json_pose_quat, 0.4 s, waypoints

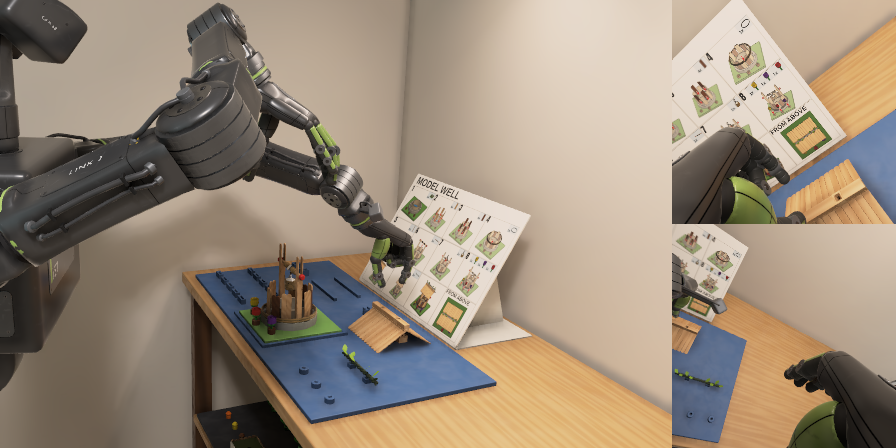R 427 8 392, 0 0 -100, 100 0 0, 96, tips 15 -12 123, 21 106 124, 4 106 125, -13 107 122, -28 104 102. L 660 272 131, 5 2 -100, -96 -29 -5, 17, tips 15 -24 124, 15 -69 125, 6 -43 74, -10 -40 66, -22 -40 59. Base. Camera 329 -1023 601, 16 95 -26, 99 -15 4
{"right": {"position": [0.427, 0.008, 0.392], "rotation": [0.000, 0.707, 0.707, -0.001], "gripper": 0.096, "thumb": [0.015, -0.012, 0.123], "index": [0.021, 0.106, 0.124], "middle": [0.004, 0.106, 0.125], "ring": [-0.013, 0.107, 0.122], "little": [-0.028, 0.104, 0.102]}, "left": {"position": [0.660, 0.272, 0.131], "rotation": [0.021, -0.802, 0.597, -0.014], "gripper": 0.017, "thumb": [0.015, -0.024, 0.124], "index": [0.015, -0.069, 0.125], "middle": [0.006, -0.043, 0.074], "ring": [-0.010, -0.040, 0.066], "little": [-0.022, -0.040, 0.059]}, "base": [0.000, 0.000, 0.000]}

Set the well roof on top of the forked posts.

{"right": {"position": [0.426, 0.009, 0.393]}, "left": {"position": [0.661, 0.272, 0.086], "rotation": [0.023, -0.803, 0.596, -0.016], "gripper": 0.018, "thumb": [0.016, -0.025, 0.124], "index": [0.015, -0.068, 0.125], "middle": [0.006, -0.044, 0.074]}}
